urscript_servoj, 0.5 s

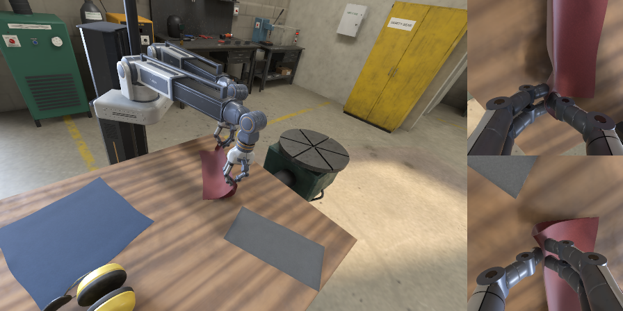R joints 38 92 227 -6 -96 128, 534 -577 68, -12 -4 -99, -96 -24 13, 0, tips 0 -10 146, 12 6 147, -12 5 147. L joints -48 92 252 7 -94 62, 473 -344 66, -12 -6 -99, -97 -23 13, 0, tips 0 10 145, 12 -3 147, -12 -1 145. Torso joints 656. Camera 500 -1153 609, 3 80 -60, 99 7 14
servoj([0.6570, 1.6111, 0.227, -0.1086, -1.6787, 2.2357]) # right
rq_move(255) # right
set_thumb([0.000, -0.010, 0.146]) # right
set_index([0.012, 0.006, 0.147]) # right
set_middle([-0.012, 0.005, 0.147]) # right
servoj([-0.8359, 1.6054, 0.252, 0.1287, -1.6398, 1.0734]) # left
rq_move(255) # left
set_thumb([0.000, 0.010, 0.145]) # left
set_index([0.012, -0.003, 0.147]) # left
set_middle([-0.012, -0.001, 0.145]) # left
set_torso([0.656])

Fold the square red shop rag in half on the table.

servoj([0.5626, 1.5597, 0.273, -0.1774, -1.6691, 2.3325]) # right
set_thumb([0.000, 0.020, 0.128]) # right
set_index([0.012, -0.017, 0.134]) # right
set_middle([-0.012, -0.017, 0.135]) # right
servoj([-0.7306, 1.5541, 0.271, 0.2144, -1.5617, 0.9616]) # left
set_thumb([0.000, -0.016, 0.130]) # left
set_index([0.012, 0.018, 0.135]) # left
set_middle([-0.012, 0.017, 0.135]) # left
